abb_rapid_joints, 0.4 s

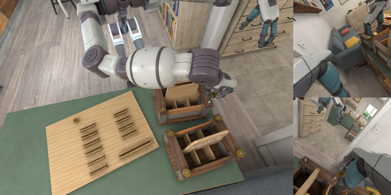R joints 123 6 -66 60 92 -76 -28, 870 192 977, 0 -1 -100, 18 98 -1, 17, tips 22 38 153, 33 77 155, 8 74 154. L joints 83 72 -13 110 72 -93 24, 679 499 1046, 0 1 -100, -100 -1 0, 119, tips 21 14 152, 30 -130 154, 6 -130 154. Torso joints 280. Camera 1088 -155 1523, -49 11 -86, 34 94 -7
T_ROB_R: MoveAbsJ [122.5,6.2,-66.3,60.4,92.1,-75.8,-28.2], vmax, fine, tool0;
T_ROB_R: g_MoveTo 16.9;
T_ROB_R: Set_thumb [22.4,38.4,152.9];
T_ROB_R: Set_index [33.3,76.9,154.6];
T_ROB_R: Set_middle [8.3,74.5,153.6];
T_ROB_L: MoveAbsJ [83.0,71.7,-13.4,110.5,71.5,-93.5,23.6], vmax, fine, tool0;
T_ROB_L: g_MoveTo 119.0;
T_ROB_L: Set_thumb [21.4,13.5,151.9];
T_ROB_L: Set_index [29.9,-129.6,153.6];
T_ROB_L: Set_middle [5.8,-130.1,154.5];
Set_torso [279.8];

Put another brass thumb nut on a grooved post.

T_ROB_R: MoveAbsJ [119.8,6.2,-66.7,61.0,90.8,-73.6,-28.9], vmax, fine, tool0;
T_ROB_R: g_MoveTo 2.1;
T_ROB_R: Set_thumb [25.5,70.7,140.8];
T_ROB_R: Set_index [30.1,57.0,146.8];
T_ROB_R: Set_middle [7.7,60.5,147.3];
T_ROB_L: MoveAbsJ [82.9,71.8,-13.3,110.5,71.6,-93.4,23.7], vmax, fine, tool0;
